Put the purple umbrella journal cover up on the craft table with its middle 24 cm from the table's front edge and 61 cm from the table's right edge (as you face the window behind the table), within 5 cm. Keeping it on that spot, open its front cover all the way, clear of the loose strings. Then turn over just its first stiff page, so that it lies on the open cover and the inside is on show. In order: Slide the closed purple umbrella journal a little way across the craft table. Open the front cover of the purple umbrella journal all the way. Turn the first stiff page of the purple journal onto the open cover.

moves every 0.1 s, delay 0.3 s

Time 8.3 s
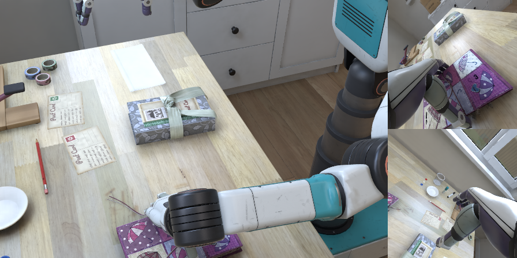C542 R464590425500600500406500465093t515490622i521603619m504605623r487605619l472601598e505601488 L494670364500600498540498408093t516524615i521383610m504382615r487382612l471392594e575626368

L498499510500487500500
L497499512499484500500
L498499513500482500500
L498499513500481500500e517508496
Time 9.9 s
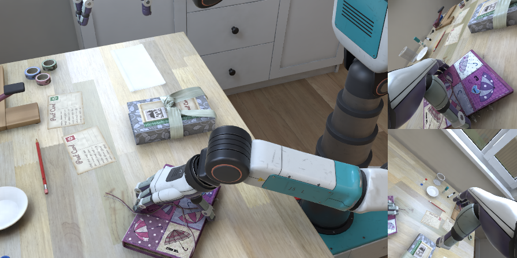C542 R464590425500600500406500465093t515490622i521603619m504605623r487605619l472601598e505601488 L491670382502600499596498472093t514524616i522383611m504382615r487382613l471393594e592638368

L498500513500482500500
L498500513500481500500
L498500513500482500500
L498500512500483499500
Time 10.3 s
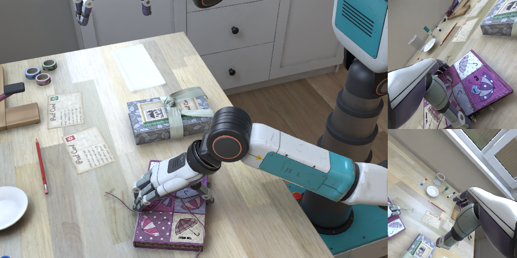C542 R464590425500600500406500465093t515490622i521603619m504605623r487605619l472601598e505601488 L489670387502600500600498499093t513524616i522383611m504382615r487382613l471393594e591642372

L498500511500486499500
L498500509500489500500
L499500505
hold
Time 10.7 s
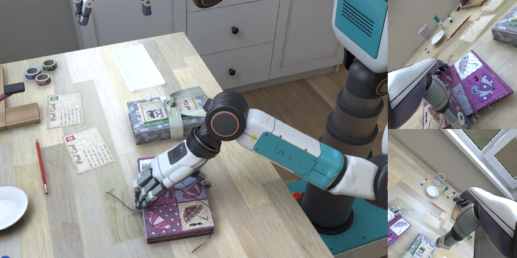C542 R464590425500600500406500465093t515490622i521603619m504605623r487605619l472601598e505601488 L488670392502600501597498525093t512524616i522384611m504382615r487382613l471393594e587646378

hold
Lm500504502l501501502
Lt501493503i499503501m500501500r500502500l500499500
Lt501503498i500495496m500494495r500494495l499491492
Lt501509493i500490491m500490492r500490491l497485485
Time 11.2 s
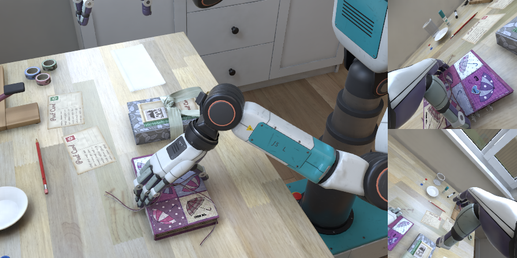C542 R464590425500600500406500465093t515490622i521603619m504605623r487605619l472601598e505601488 L488670395502600501594498534093t513524616i522384611m504382615r487382613l471393594e585648380

Lt500511490i500489490m500490492r501492493
Lt501507492i500492493m500493494r500494494
Lt501503496r500496496l499498497
Li500499500
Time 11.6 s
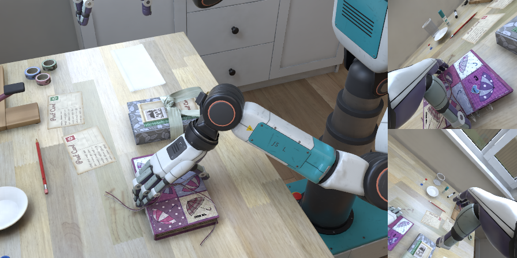C542 R464590425500600500406500465093t515490622i521603619m504605623r487605619l472601598e505601488 L488670395502600501594498534093t514531612i522377605m504375609r487375606l470381584e585648380

L501498500l500499499
L502487501500500499500
L504472501500500498500
L510464503501501496500
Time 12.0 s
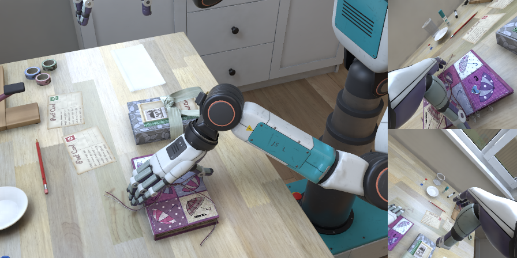C542 R464590425500600500406500465093t515490622i521603619m504605623r487605619l472601598e505601488 L488670395502600501594498534093t515536606i522371601m504370605r487370601l468378579e585648380

L517463505502502494500
L514474504502501495500
hold
L501499501
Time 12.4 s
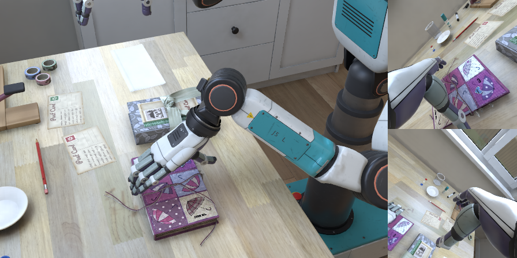C542 R464590425500600500406500465093t515490622i521603619m504605623r487605619l472601598e505601488 L490660395505600502594495534093t515536606i522371601m504370604r487370601l469377579e582645379

hold
hold
Lt509493506i500499499m500499500
Lt542467511i502496497m500494500r500498499
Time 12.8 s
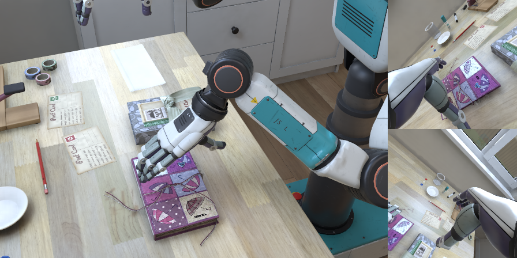C542 R464590425500600500406500465093t515490622i521603619m504605623r487605619l472601598e505601488 L494654397509600503594490533093t515536606i522371601m504370604r487370601l469377579e581643378

Lt563434501i504494496m500489498r498497499l498501501
Lt556407479i504493495m501486495r496492495l495502502
Lt514399461i503495496m501489495r496491493l493502502
Lt482423464l494501501
Lt477459479i501498498m500498499r499497496
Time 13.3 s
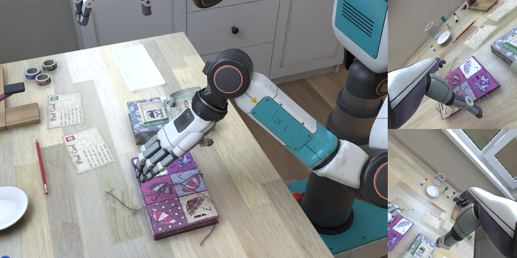C542 R464590425500600500406500465093t515490622i521603619m504605623r487605619l472601598e505601488 L494654397509599503594490533093t569491614i524366598m504361603r486367600l467378579e580643378

Lt487489497i501501501m500501502r499499499
Lt491503509i502505506m500531521r500515513l500504505
Lt486512517i502517515m500586518r503557526l503530520
Lt477517517i502521517m501606485r507599502l512569515
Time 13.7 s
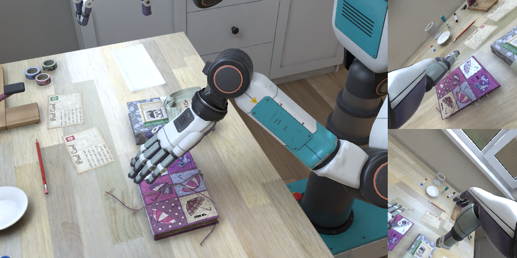C542 R464590425500600500406500465093t515490622i521603619m504605623r487605619l472601598e505601488 L494654397509599503594490533030t568402574i526362594m505353599r483359593l461379581e580643378

Lt474515511i501517512m501583455r508595465l518582486
Lt480508505m501536461l515560464
Lt491502499i500507504l510525469
Lt498503500m500503491l505504488
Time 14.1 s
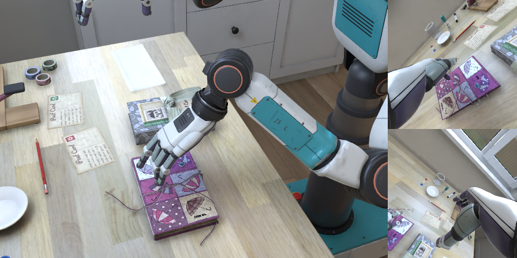C542 R464590425500600500406500465093t515490622i521603619m504605623r487605619l472601598e505601488 L494654397509599503594490533000t551411590i529377608m504433619r486416619l466411602e580643378

L502499501m500502493r500501492l502501494
L516502507500500499500r500500494l501500497
L534507514
L545510519501500498500r500500497l501500499e531510494
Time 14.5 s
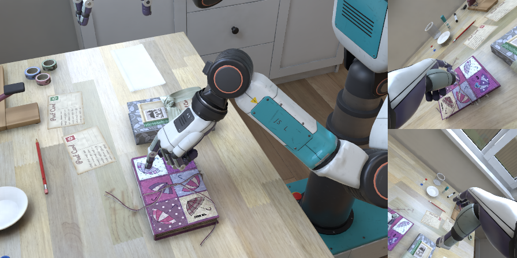C542 R464590425500600500406500465093t515490622i521603619m504605623r487605619l472601598e505601488 L494654397509599503594490533000t533420594i529389615m506471577r491473575l481471568e581643378

L547510520e532509495
R500500500 L542512518501500498500
R499500501 L534515515
L521519509
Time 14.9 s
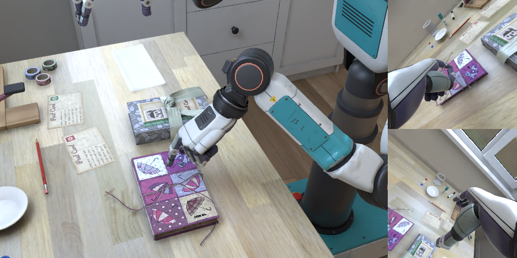C542 R464590425500600500406500465093t515490622i521603619m504605623r487605619l472601598e505601488 L506656402511599504594489533000t533422595i529390616m506471574r492473570l481471565e589646376

L508523504
L499519501500500499500
L496511499
L494505498
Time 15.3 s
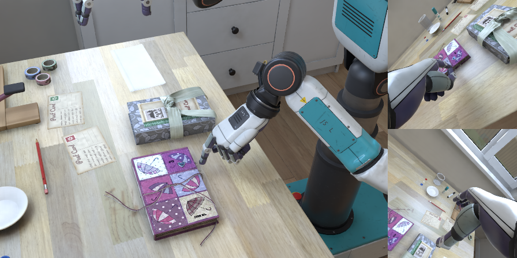C542 R464590425500600500406500466093t515490622i521603619m504605623r487605619l472601598e505601488 L521664408512599504594487533000t533422595i529390616m506471574r492474569l481471564e603650376

L493501497
L495496498499500503500
L498491499498500507500
L499490500496500511500
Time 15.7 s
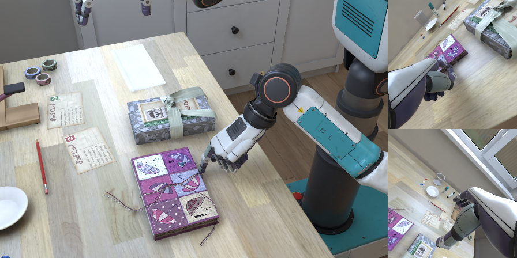C542 R464590425500600500406500465093t515490622i521603619m504605623r487605619l472601598e505601488 L519669408513599504593486533000t533422595i529390616m506471574r492474569l481471564e602651377

L499492499495500515500i500498499
L497493499495500517500
L495492498494500517500
L492489498495500515500
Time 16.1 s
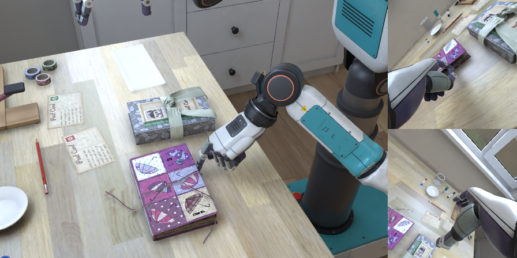C542 R464590425500600500406500465093t515490622i521603619m504605623r487605619l472601598e505601488 L517666407504600501594496533000t533422595i529391616m506471574r492474569l481471564e604651377

L490487497496500512500i499498499
L488482496498500507500
R501499500 L485479495i500498499
L481478494501500498500i500499500
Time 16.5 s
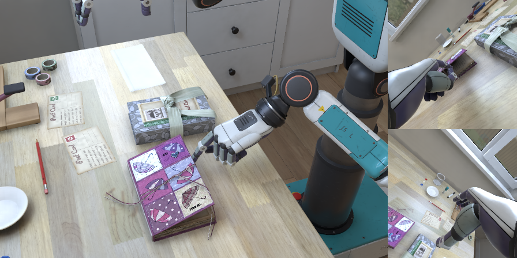C542 R464590425500600500406500465093t515490622i521603619m504605623r487605619l472601598e505601488 L513662406478597492592524532000t533422595i529390616m506471574r492474569l481471564e613651376

L480478493502500494500i501500500
L479478493503500490500
L479479493504500486500
R500500500 L481480493506500483500
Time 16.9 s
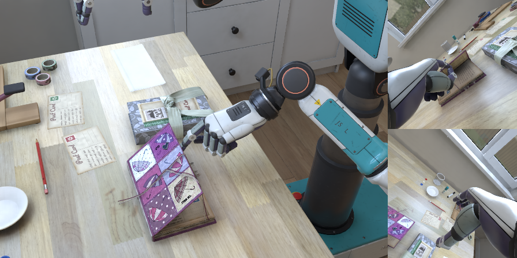C542 R464590425500600500406500465093t515490622i521603619m504605623r487605619l472601598e505601488 L506653403476597492591525532000t533422595i528389616m506471574r492474569l481471564e601649376

R500500501 L482481494506500483500
L481483495505500484500
L480486495504500486500e464473500
L478489493504500489500e472470495
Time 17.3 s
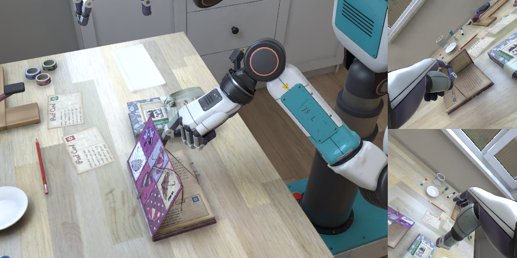C542 R464590425500600500406500465093t515490622i521603619m504605623r487605619l472601598e505601488 L499646401495600498594506533000t533422595i529390616m506471574r492474569l481471564e586644376

L477491491503500492500e477475498
L484494495
R500499500
hold
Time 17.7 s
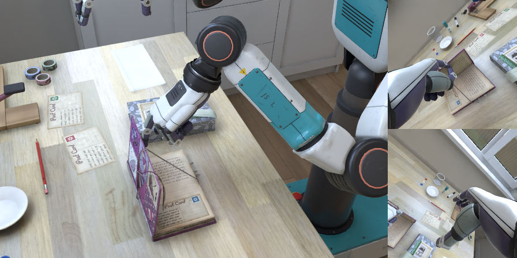C542 R464590425500600500406500465093t515490622i521603619m504605623r487605619l472601598e505601488 L491640398516599506593483532000t533422595i529390616m506471574r492474569l481471564e570633376

L501500499
L500500500500500500500
hold
hold
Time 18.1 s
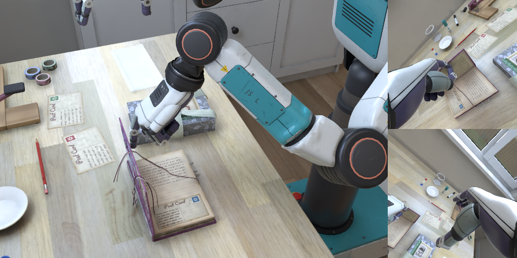C542 R464590425500600500406500465093t515490622i521603619m504605623r487605619l472601598e505601488 L487638397520598507592479532000t533422595i529389616m506471574r492474569l481471564e566629377

hold
hold
hold
hold
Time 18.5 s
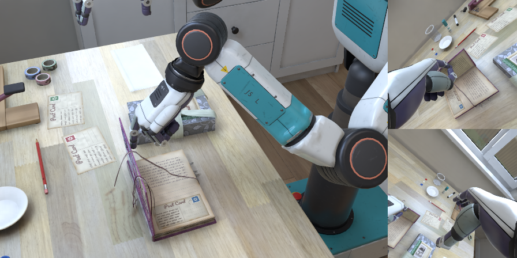C542 R464590425500600500406500465093t515490622i521603619m504605623r487605619l472601598e505601488 L487638397520598507592479532000t533422595i529389616m506471574r492474569l481471564e566629377

hold
hold
hold
hold
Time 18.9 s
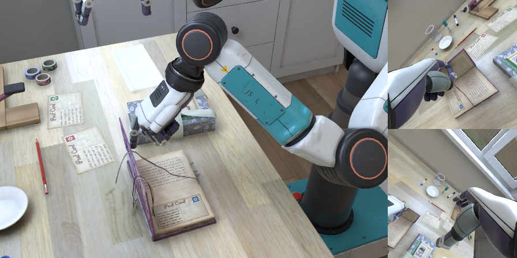C542 R464590425500600500406500465093t515490622i521603619m504605623r487605619l472601598e505601488 L487638397520598507592479532000t533422595i529389616m506471574r492474569l481471564e566629377

hold
hold
hold
hold
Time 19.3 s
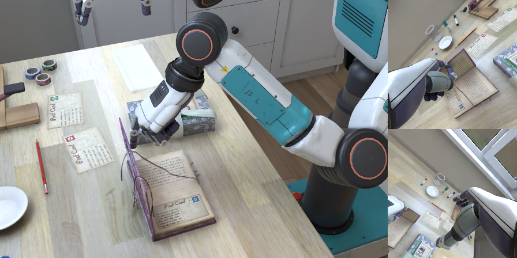C542 R464590425500600500406500465093t515490622i521603619m504605623r487605619l472601598e505601488 L487638397520598507592479532000t533422595i529389616m506471574r492474569l481471564e566629377

hold
hold
hold
hold
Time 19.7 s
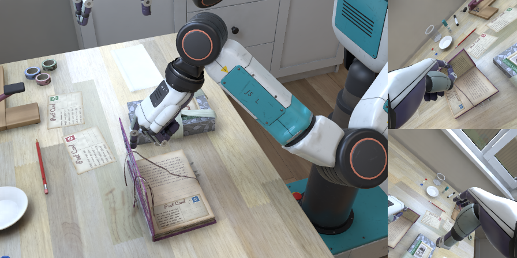C542 R464590425500600500406500465093t515490622i521603619m504605623r487605619l472601598e505601488 L487638397520598507592479532000t533422595i529389616m506471574r492474569l481471564e566629377

L501499500
hold
L500499500
hold
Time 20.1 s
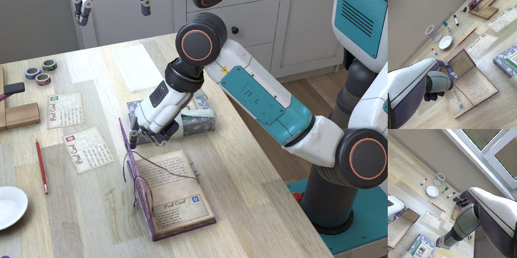C542 R464590425500600500406500465093t515490622i521603619m504605623r487605619l472601598e505601488 L487638397520598507592479532000t533422595i529389616m506471574r492474569l481471564e566629377

hold
L500500501
L506500506498500498500e501497497
L519500515496500496500e503491491
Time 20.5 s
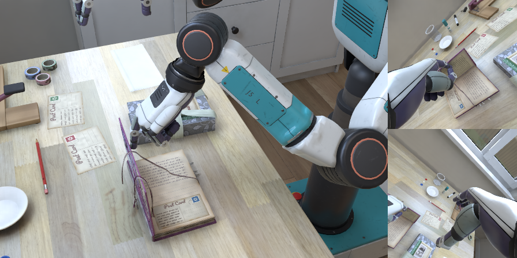C542 R464590425500600500406500465093t515490622i521603619m504605623r487605619l472601598e505601488 L487638396520598507592479532000t533422595i529389616m506471574r492474569l481471564e566629377

L528505519493501494500e506488486
L529516516491502493500e507488486
L525526511489503492500e508489487
L520532506489503493500e506489489
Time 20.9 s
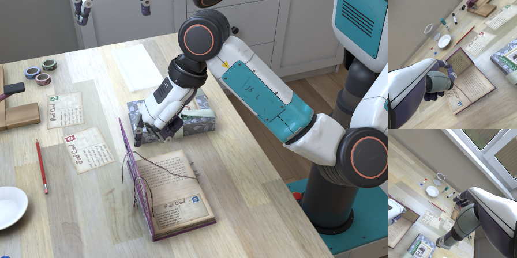C542 R464590425500600500406500466093t515490622i521603619m504605623r487605619l472601598e505601488 L490638400522597504592478532000t533422595i529389615m506471574r492474569l481471564e567627375

L515536503489503494500e504491491
L511539500489503495500e502498497
L510531491489504495500
L513515477490504494500
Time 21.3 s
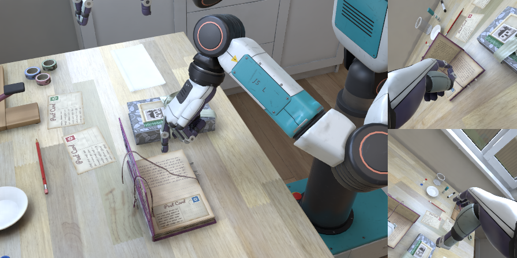C542 R464590425500600500406500465093t515490622i521603619m504605623r487605619l472601598e505601488 L502651404533593486590473533000t533422595i529389615m506471574r492474569l481471564e570622369

L521501474493503490500e511488487
L530495484497503486500e508479485
L529494493499503484500e502477488
L521498495500502485500e498481493
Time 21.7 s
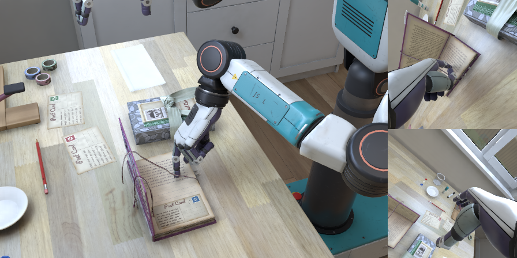C542 R464590425500600500406500465093t515490622i521603619m504605623r487605619l472601598e505601488 L507661399539587471590471533000t533422595i529389615m506471574r492474569l481471564e572622367

L514502493501502485500e496484496
L514507489501502485500i500503501e498487496
L515504485500502490500e505484492
L520501481500501495500e515479486
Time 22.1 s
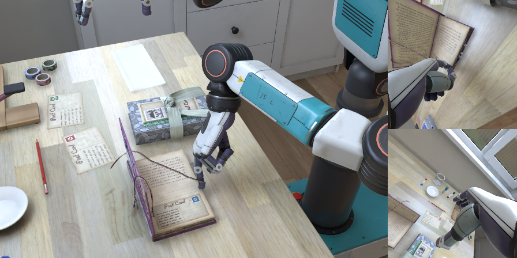C542 R464590425500600500406500465093t515490622i521603619m504605623r487605619l472601598e505601488 L519659394557575466582451530000t533422595i529388615m506471574r492474569l481471564e573611362

L524499478501500498500e523480483
L525500477e527488484
L524499477501500499500
R501499500 L524498477500500499500
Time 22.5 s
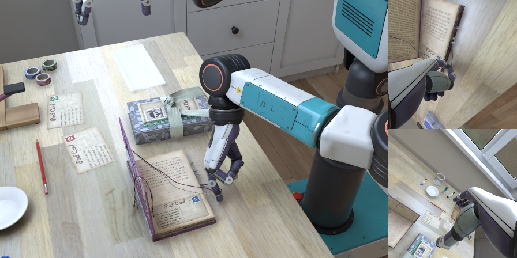C542 R464589426500600500406500466093t515490622i521603619m504605623r487605619l472601598e505601488 L526660388565568465576441527000t533422595i529390616m506471574r492474569l481471564e576605358

L525499477500499499500
L525500477500499498500
L517496486501499501500
L503489500503498505500
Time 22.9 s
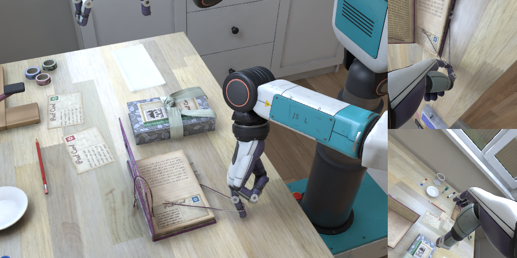C542 R464590425500600500406500465093t515490622i521603619m504605623r487605619l472601598e505600488 L537660378566567466575440527000t533422595i529390615m506471574r492474569l481471564e589601352

L493485509504496507500
L490484511504495508500
L493488509503496507500
L497494504
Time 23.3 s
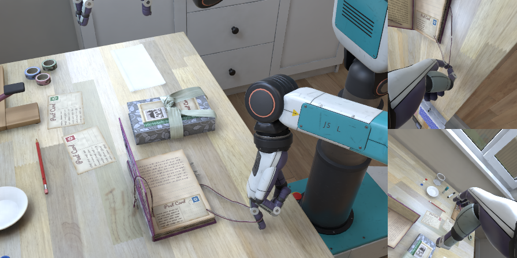C542 R464590425500600500406500465093t515490622i521603619m504605623r487605619l472601598e505601488 L543658372565569469576441527000t533422595i529390615m506471574r492474569l481471564e599599349

hold
hold
hold
hold
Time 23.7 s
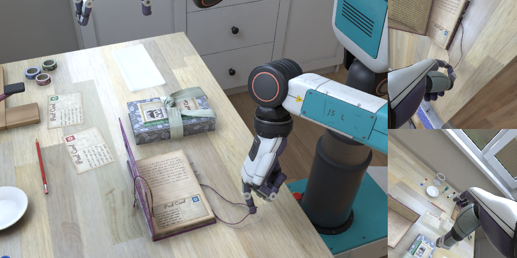C542 R464590425500600500406500465093t515490622i521603619m504605623r487605619l472601598e505601488 L540654376560576475580447529000t533422595i529390615m506471574r492474569l481471564e599598349

L497498501501500501500
L482491503504498505500
L466483505507495509500
L459480507509494510500e482495504
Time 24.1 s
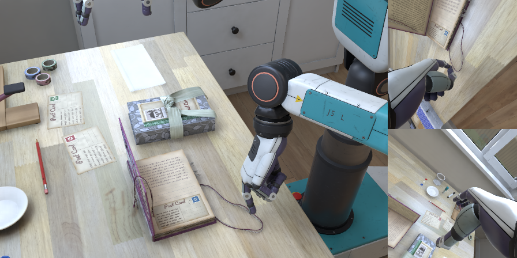C542 R464590425500600500406500465093t515490622i521603619m504605623r487605619l472601598e505601488 L540654376560576475580447529000t533422595i529390615m506471574r492474569l481471564e599598349

L458480507509494511500e483494504
L459479506509494512500
L459480506509495511500
L459480507509495511500
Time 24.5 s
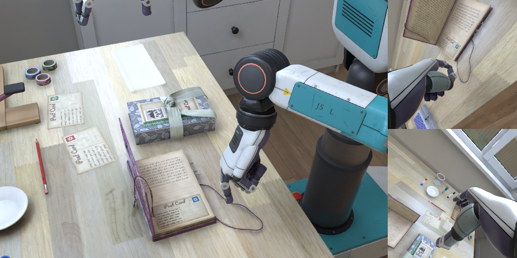C542 R464590425500600500406500465093t515490622i521603619m504605623r487605619l472601598e505601488 L525648378551585488584454529000t533422595i529390615m506471574r492474569l481471564e592596350

L459481506509494511500
L461485502507495509500
L463490499504497506500
L467495497502499503500
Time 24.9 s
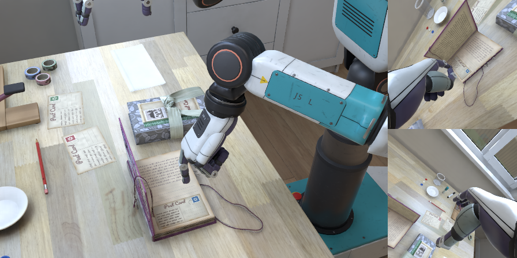C542 R464590425500600500406500465093t515490622i521603619m504605623r487605619l472601598e505601488 L508640381538592502588463530000t533422595i529390615m506471574r492474569l481471564e586596352

L469498495e478497511
L472501495e480497511
L475503498e480499512
L485503500
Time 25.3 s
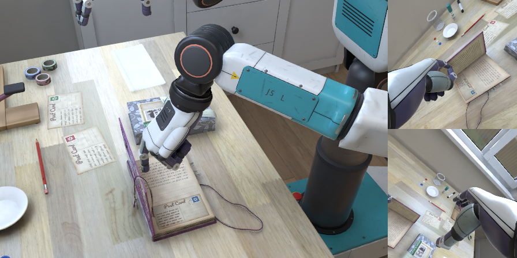C542 R464590425500600500406500465093t515490622i521603619m504605623r487605619l472601598e505601488 L492636381530595511589468532000t533422595i529390615m506471574r492474569l481471564e577596356

L495501500
hold
hold
hold
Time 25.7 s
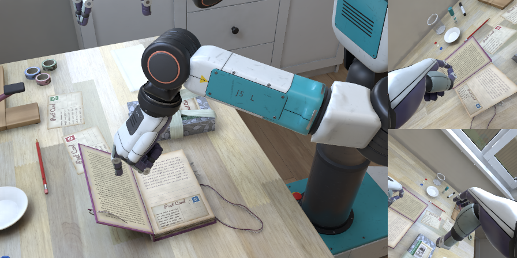C542 R464590425500600500406500465093t515490622i521603619m504605623r487605619l472601598e505601488 L481637380530595511589468532000t533422595i529390616m506471574r492474569l481471564e568595361

hold
hold
hold
hold
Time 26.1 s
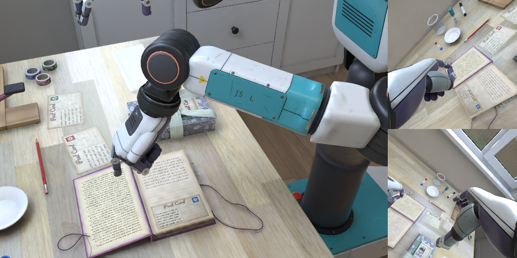C542 R464590425500600500406500465093t515490622i521603619m504605623r487605619l472601598e505601488 L481637380529595511589469532000t533422595i529390616m506471574r492474569l481471564e568595361

hold
hold
L494515487495500504500
L488532475490501508500
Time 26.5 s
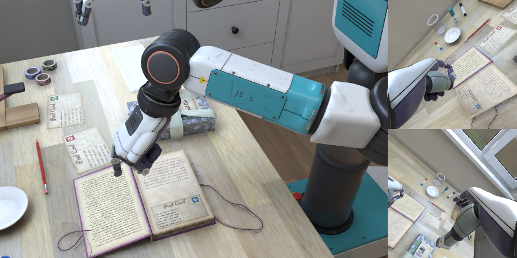C542 R464590425500600500406500465093t515490622i521603619m504605623r487605619l472601598e505601488 L481637380529595511589469532000t533422595i529390616m506471574r492474569l481471564e568595361

L486541470488502509500
L486540471488502509500
L487538475489501507500
L489536479491501506500e499513504
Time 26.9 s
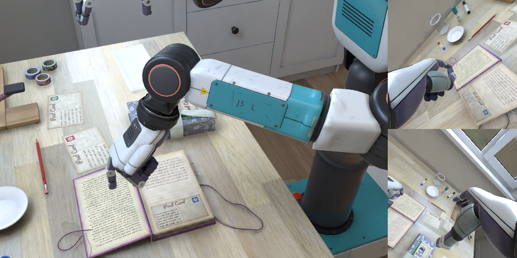C542 R464590425500600500406500465093t515490622i521603619m504605623r487605619l472601598e505601488 L478644374524597503591476534000t533422595i529390616m506471574r492474569l481471564e570598361

L491533486495501504500
L494528492
L497518497
hold
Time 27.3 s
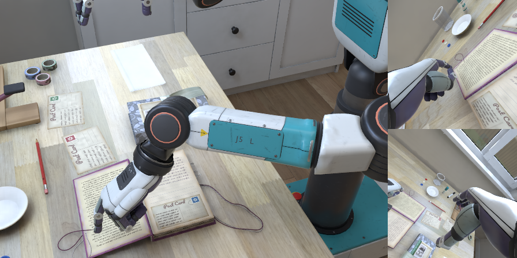C542 R464590425500600500406500465093t515490622i521603619m504605623r487605619l472601598e505601488 L472660362514598488593491534000t533422595i529390616m506471574r492474569l481471564e570605362

hold
L501499500
hold
hold
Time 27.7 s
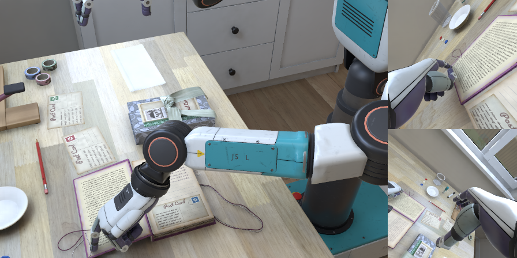C542 R464590425500600500406500465093t515490622i521603619m504605623r487605619l472601598e505601488 L471668360513598486594492534000t533422595i529390616m506471574r492474569l481471564e569608364

L498501499
L495502499
L491502500
L488501502
L489500511
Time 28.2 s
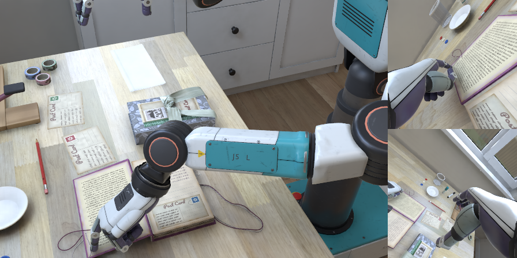C542 R464590425500600500406500465093t515490622i521603619m504605623r487605619l472601598e505601488 L470669360513598486594493534000t533422595i529390616m506471574r492474569l481471564e568609364

L491500520
L492499525
R501499501 L492499526
L491500526
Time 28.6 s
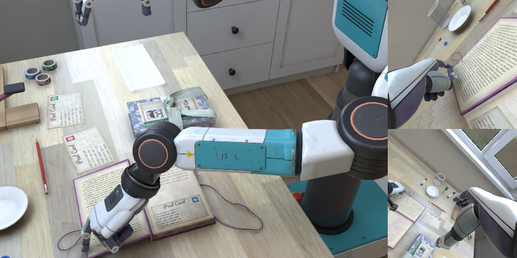C542 R464590425500600500406500465093t515490622i521603619m504605623r487605619l472601598e505601488 L466670361513598487594492534000t533422595i528390616m506471574r492474569l481471564e564609367

L489500525e487499511
L486500519e484498514
L484499513e484498516
L495485510502500498500
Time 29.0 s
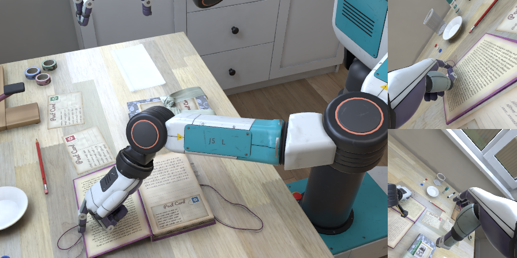C542 R464590425500600500406500465093t515490622i521603619m504605623r487605619l472601598e505601488 L462670373513598486594493534000t533422595i528390616m506471574r492474569l481471564e558610373

L511470509505500496500
L525467507506499494500
L533473509506499493500
L540479511506499493500
